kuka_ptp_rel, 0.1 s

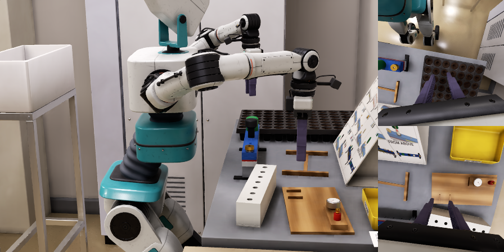R joints 130 59 -123 100 -70 89 43, 445 -336 124, -1 1 -100, -13 -99 -1, 46. L joints 117 70 -88 124 -67 107 -108, 329 293 172, 1 0 -100, -24 97 0, 38. Torso joints 273. Base. Camera 252 -1898 615, -7 96 -25, 100 7 -3

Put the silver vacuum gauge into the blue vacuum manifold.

R: PTP_REL {A1 -1.97, A2 0.32, A3 0.01, A4 -4.41, A5 -1.15, A6 0.03, A7 -8.51}
